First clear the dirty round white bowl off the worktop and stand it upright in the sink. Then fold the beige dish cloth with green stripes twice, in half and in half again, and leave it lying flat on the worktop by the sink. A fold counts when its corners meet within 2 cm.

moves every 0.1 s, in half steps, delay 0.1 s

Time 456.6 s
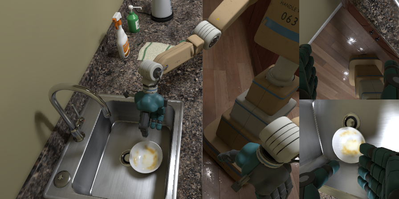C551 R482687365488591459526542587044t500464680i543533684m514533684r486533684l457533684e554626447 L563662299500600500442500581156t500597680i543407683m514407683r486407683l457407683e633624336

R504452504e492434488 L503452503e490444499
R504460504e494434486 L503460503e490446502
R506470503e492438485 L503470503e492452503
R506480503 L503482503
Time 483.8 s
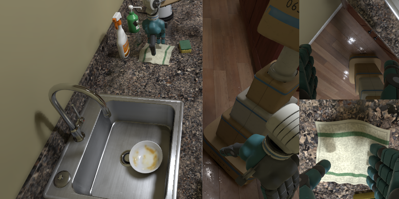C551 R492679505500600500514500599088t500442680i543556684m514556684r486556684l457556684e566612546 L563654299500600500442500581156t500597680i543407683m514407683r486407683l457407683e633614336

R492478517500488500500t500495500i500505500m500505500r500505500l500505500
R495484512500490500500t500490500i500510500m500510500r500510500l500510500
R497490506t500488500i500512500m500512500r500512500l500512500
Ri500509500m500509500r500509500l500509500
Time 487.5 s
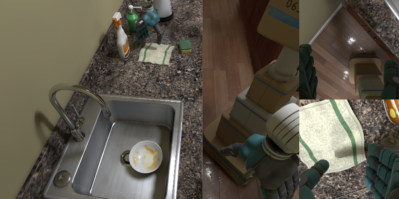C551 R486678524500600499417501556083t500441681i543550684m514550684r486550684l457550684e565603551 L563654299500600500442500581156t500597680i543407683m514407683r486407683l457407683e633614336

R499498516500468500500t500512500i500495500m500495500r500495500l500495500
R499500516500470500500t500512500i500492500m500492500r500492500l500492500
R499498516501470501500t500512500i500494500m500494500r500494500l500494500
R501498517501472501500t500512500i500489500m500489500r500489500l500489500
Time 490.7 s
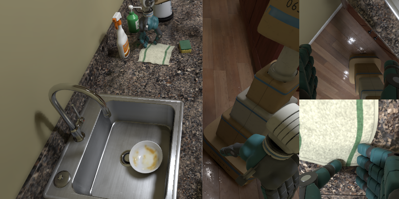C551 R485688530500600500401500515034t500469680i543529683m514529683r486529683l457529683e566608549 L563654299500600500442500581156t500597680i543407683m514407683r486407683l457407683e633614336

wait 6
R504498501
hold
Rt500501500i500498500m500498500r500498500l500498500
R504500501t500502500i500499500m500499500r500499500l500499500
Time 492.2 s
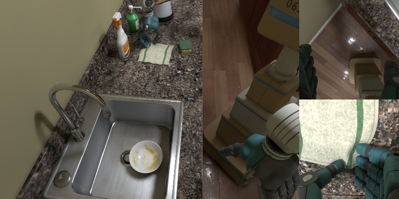C551 R485689531500600499401500515024t500476678i543526682m514526682r486526682l457526682e566608549 L563654299500600500442500581156t500597680i543407683m514407683r486407683l457407683e633614336

Rt500507499i500496500m500496500r500496500l500496500
R504498501
R504498501501500499500t500503500i500497500m500497500r500497500l500497500
Rt500500501
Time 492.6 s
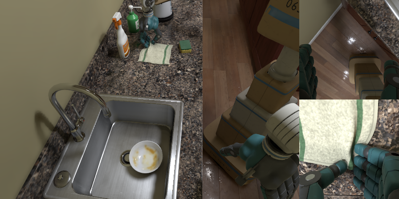C551 R485689531500600500401500515014t500482677i543522682m514522682r486522682l457522682e566608549 L563654299500600500442500581156t500597680i543407683m514407683r486407683l457407683e633614336

R504500498t500498502
Rt500496502i500500501m500500501r500500501l500500501
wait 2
Rt500496502i500501501m500501501r500501501l500501501
R504498498t500496502i500500501m500500501r500500501l500500501
Rt500495502
Rt500498501i500499500m500499500r500499500l500499500
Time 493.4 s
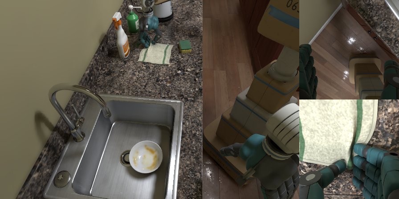C551 R485688531500600500401500515016t500478680i543520683m514520683r486520683l457520683e566608548 L563654299500600500442500581156t500597680i543407683m514407683r486407683l457407683e633614336

Rt500501500
Rt500504499i500499499m500499499r500499499l500499499
Rt500505498i500498499m500498499r500498499l500498499
R503498500
Rt500507498i500497500m500497500r500497500l500497500
Rt500509497i500497499m500497499r500497499l500497499
R506498500t500512496i500495499m500495499r500495499l500495499
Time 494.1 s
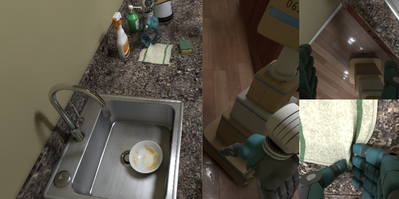C551 R485689531501600500401501515010t500483678i543518682m514518682r486518682l457518682e566608548 L563654299500600500442500581156t500597680i543407683m514407683r486407683l457407683e633614336

R506498500
Rt500506498
Rt500503499
R503498500t500502500
Rt500501500i500499500m500499500r500499500l500499500
Rt500500501
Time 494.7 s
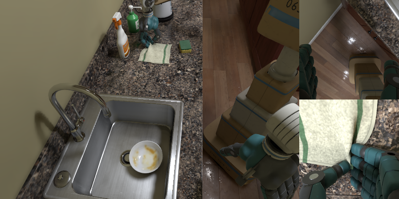C551 R485689531501600500401501515001t500488677i543515682m514515682r486515682l457515682e566608548 L563654299500600500442500581156t500597680i543407683m514407683r486407683l457407683e633614336

R504500498
Rt500502499i500498500m500498500r500498500l500498500
R504498498t500504499
Rt500510496i500495499m500495499r500495499l500495499
Rt500513494i500494498m500494498r500494498l500494498
Rt500513494i500493498m500493498r500493498l500493498
hold
Rt500513494
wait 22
R504496501
hold
R506494500
R506490497
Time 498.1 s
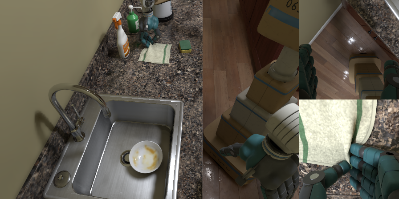C551 R485689531501600500401501515000t500489677i543513682m514513682r486513682l457513682e566608548 L563654299500600500442500581156t500597680i543407683m514407683r486407683l457407683e633614336

R504484496501502501500
R501478496
R500474494500502500500
R501476493500502500500t500514494m500494498
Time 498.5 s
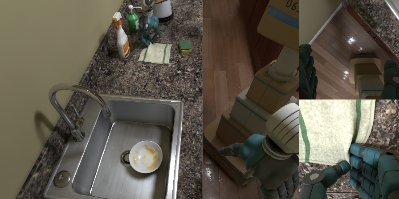C551 R485686530500600500401500516000t500489677i543513682m514513682r486513682l457513682e566607549 L563654299500600500442500581156t500597680i543407683m514407683r486407683l457407683e633614336

R502478491500502500500
R502478491500504500500i500494498r500494498l500494498
R501478490
R501480490499502501500i500493498m500493498r500493498l500493498
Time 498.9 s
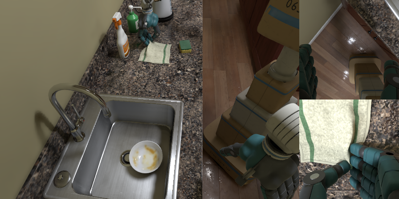C551 R485681528500600501402500519000t500489678i543513682m514513682r486513682l457513682e565604549 L563654299500600500442500581156t500597680i543407683m514407683r486407683l457407683e633614336

R500480489499502501500
R500480489500504500500
R499482486t500515493
R499484483500502500500
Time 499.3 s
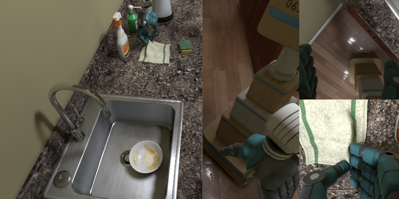C551 R484678525500600500402500521000t500489678i543512683m514512683r486512683l457512683e564604549 L563654299500600500442500581156t500597680i543407683m514407683r486407683l457407683e633614336

R499484483500502500500m500493497
R499486483500502500500
R502490489
hold
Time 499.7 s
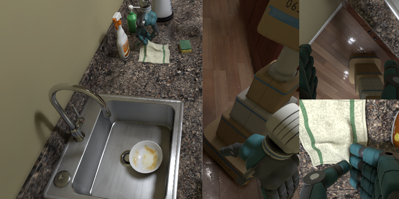C551 R483676522500600500402500522000t500489678i543512683m514512683r486512683l457512683e563604548 L563654299500600500442500581156t500597680i543407683m514407683r486407683l457407683e633614336

hold
hold
hold
R503490497501502501500
R501486493
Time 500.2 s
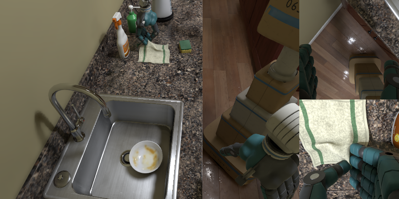C551 R483676522500600500403500522000t500489678i543512683m514512683r486512683l457512683e563604548 L563654299500600500442500581156t500597680i543407683m514407683r486407683l457407683e633614336

R498482490500502500500
R497480486500504500500
R496480483499506501500
R496480480499504501500
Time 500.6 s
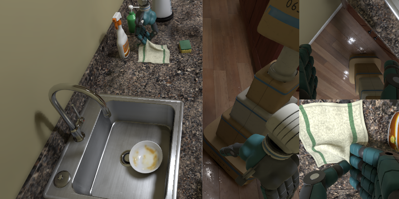C551 R482673519500600501403500525000t500489678i543512683m514512683r486512683l457512683e561604547 L563654299500600500442500581156t500597680i543407683m514407683r486407683l457407683e633614336

R498482479500504500500
R498486476500506500500
R499490475500506500500
R500492476501504501500
